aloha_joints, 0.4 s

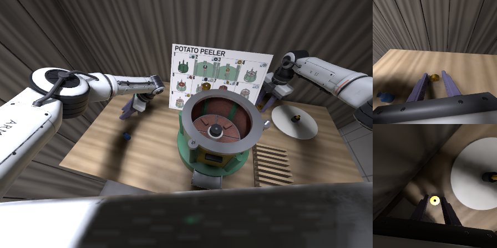R joints 74 43 -83 50 -97 80 -104, 577 -429 13, 0 0 -100, -94 -33 0, 42. L joints 83 5 -126 47 75 -95 139, 563 299 20, -2 77 -64, 100 3 0, 45. Torso joints 325. Base. Head -3 56. Camera 141 -4 522, 56 -3 -83, -5 -100 0
[1.440, 0.080, -2.202, 0.825, 1.318, -1.662, 2.433, 0.36, 1.296, 0.757, -1.443, 0.864, -1.686, 1.394, -1.807, 0.33, 0.325, 0.000, 0.000, 0.000, -0.052, 0.977]

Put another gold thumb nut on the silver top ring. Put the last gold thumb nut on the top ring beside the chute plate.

[1.432, 0.081, -2.199, 0.817, 1.309, -1.658, 2.429, 0.36, 1.290, 0.751, -1.443, 0.854, -1.685, 1.385, -1.812, 0.33, 0.326, 0.000, 0.000, 0.000, -0.050, 0.976]
